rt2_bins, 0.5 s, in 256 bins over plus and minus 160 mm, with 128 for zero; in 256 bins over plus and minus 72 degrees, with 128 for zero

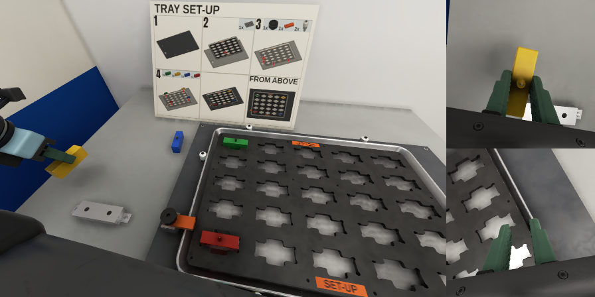R 437 -488 140, 48 -12 -87, -22 -98 1, 24. L 361 461 117, 37 1 -93, -3 -100 -2, 25. Base. Camera 192 18 433, 66 15 -73, 22 -98 0

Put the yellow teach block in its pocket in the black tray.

0 128 128 128 128 128 128 198 128 128 128 128 128 128 214 140 62 121
